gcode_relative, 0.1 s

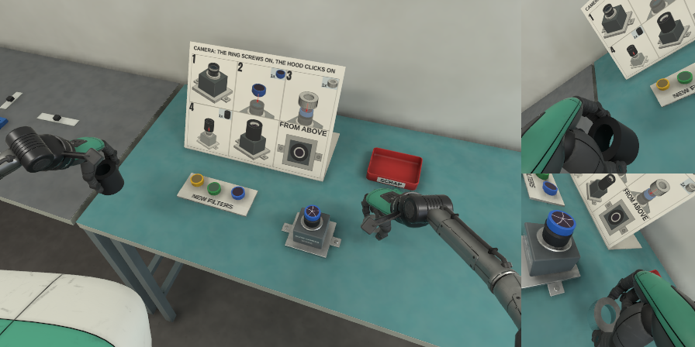R 524 -425 849, -1 0 -100, 95 32 -1, 26, tips 15 19 124, 15 76 125, 6 45 63, -10 43 56, -22 42 51. L 595 179 972, 0 0 -100, -99 17 0, 49, tips 16 -13 124, 24 -78 125, 7 -76 125, -10 -43 56, -22 -42 51. Camera 30 -218 1636, 64 5 -77, 1 -100 -6

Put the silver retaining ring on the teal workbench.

T1 G91 G1 X0.2 Y0.6 Z-6.0 A0.0 B0.2 C-2.4 S11.5
T2 G91 G1 X0.0 Y0.0 Z0.0 A0.0 B0.0 C0.0 S34.4
